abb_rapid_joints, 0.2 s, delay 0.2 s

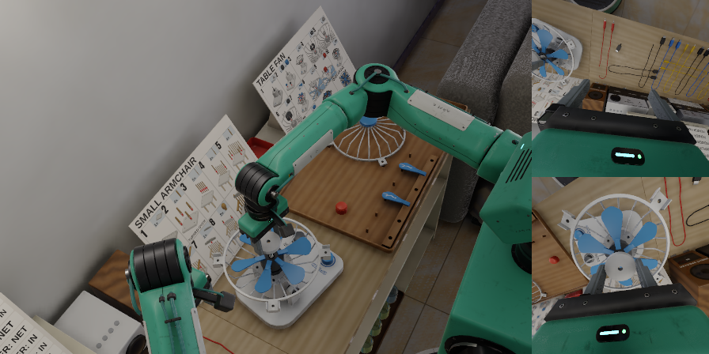R joints 96 15 -90 91 -84 91 -88, 572 23 244, 0 0 -100, 27 96 0, 54. L joints 106 56 -75 100 105 -116 49, 537 336 428, 0 0 -100, 0 100 0, 110. Torso joints 603. Base. Camera 140 598 1322, 37 -53 -76, -87 -47 -10
T_ROB_R: MoveAbsJ [96.2,14.8,-90.3,90.9,-84.1,91.1,-88.4], vmax, fine, tool0;
T_ROB_R: g_MoveTo 54.4;
T_ROB_L: MoveAbsJ [105.9,56.0,-75.0,100.2,105.0,-115.6,48.9], vmax, fine, tool0;
T_ROB_L: g_MoveTo 110.0;
Set_torso [603.3];
Set_base [0.0,0.0,0.0];

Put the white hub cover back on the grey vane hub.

T_ROB_R: MoveAbsJ [95.0,14.7,-91.1,91.1,-85.3,89.9,-88.1], vmax, fine, tool0;
T_ROB_R: g_MoveTo 44.6;
Set_base [0.0,0.1,0.0];
